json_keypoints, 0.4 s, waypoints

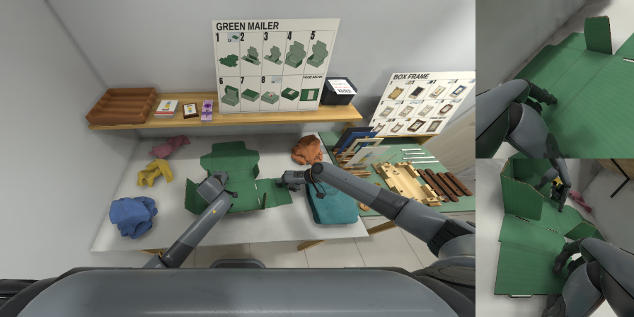R 480 -234 1, 1 12 -99, 38 92 11, 17, tips 17 23 107, 26 70 109, 6 44 75, -13 40 67. L 478 69 15, 1 0 -100, -99 10 -1, 66, tips 16 10 123, 29 -101 125, 6 -44 74, -13 -40 66. Base. Head 0 53. Camera 123 0 715, 60 0 -80, 0 -100 0
{"right": {"points": [478.8, -247.8, 120.2, 472.5, -250.7, -1.1, 486.7, -216.6, 3.1], "thumb": [17.5, 23.2, 107.1], "index": [26.1, 70.0, 109.0], "middle": [5.6, 43.8, 75.1], "ring": [-13.1, 40.3, 66.9]}, "left": {"points": [476.0, 69.9, 135.2, 434.8, 73.7, 14.6, 520.5, 65.1, 15.8], "thumb": [15.6, 10.0, 122.7], "index": [28.6, -101.4, 124.9], "middle": [5.6, -44.0, 74.0], "ring": [-13.1, -40.2, 66.1]}, "base": [0.0, 0.0, 0.000], "head": [0.000, 0.926]}

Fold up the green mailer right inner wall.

{"right": {"points": [480.4, -251.9, 117.5, 471.6, -240.0, -3.0, 486.0, -206.6, 5.0], "thumb": [16.9, 22.9, 108.0], "index": [25.8, 70.2, 109.0], "middle": [5.6, 43.8, 75.6], "ring": [-13.1, 39.6, 66.9]}, "left": {"points": [473.6, 71.7, 126.8, 446.8, 74.4, 6.3, 505.0, 68.7, 7.4], "thumb": [16.9, -6.7, 126.5], "index": [28.3, -88.6, 127.9], "middle": [5.6, -44.0, 69.8], "ring": [-13.2, -40.3, 60.9]}, "base": [-0.1, 0.0, 0.000]}
